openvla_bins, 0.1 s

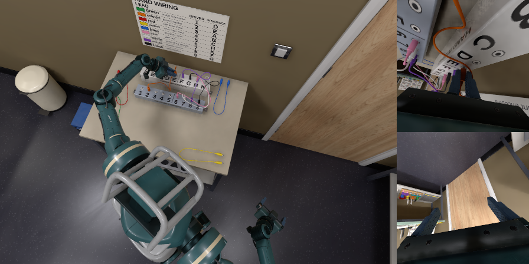R 350 361 1206, 50 -19 85, -68 -69 24, 110. L -137 -329 1451, 68 14 72, -18 -92 34, 12. Base. Camera 1344, 3 -35 -93

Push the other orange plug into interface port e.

128 128 128 128 128 128 255 128 129 129 128 128 128 0 128 128 128
